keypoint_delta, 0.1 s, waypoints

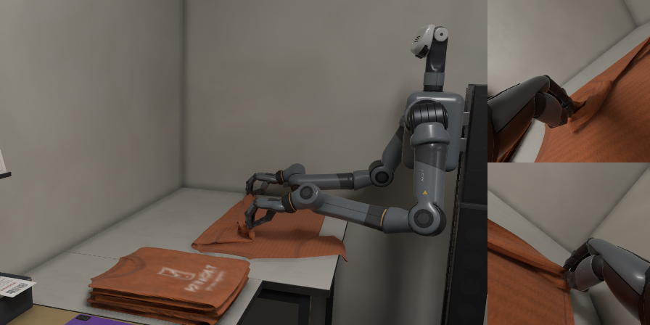R 48 518 2059, -54 83 17, -79 -56 24, 0, tips 17 44 121, 24 58 125, 6 60 125, -13 52 121. L 49 493 1534, -45 88 15, 84 47 -26, 0, tips 16 -50 119, 24 -55 124, 6 -54 124, -13 -51 121. Base. Camera 550, 0 18 98, 100 -3 0

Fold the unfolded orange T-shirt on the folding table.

R499499500503502499503502499t504522489i499483493m500488495r500501500 L496500501501499501501499501t505485492i499514494m500506496r500499500 B497500500
